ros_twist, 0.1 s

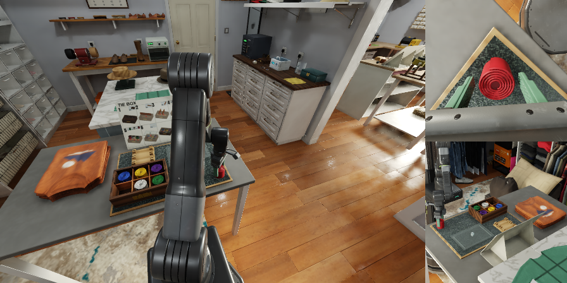R 433 -251 58, 0 0 -100, -70 71 0, 73. Base. Camera -88 -30 728, 72 -25 -65, -33 -94 0

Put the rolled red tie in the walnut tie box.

twist: {linear: {x: -0.001, y: -0.002, z: 0.011}, angular: {x: 0.00, y: 0.00, z: 0.00}}
gripper: {position: 0.073}
cmd_vel: {linear: {x: 0.000, y: 0.000}, angular: {z: 0.00}}
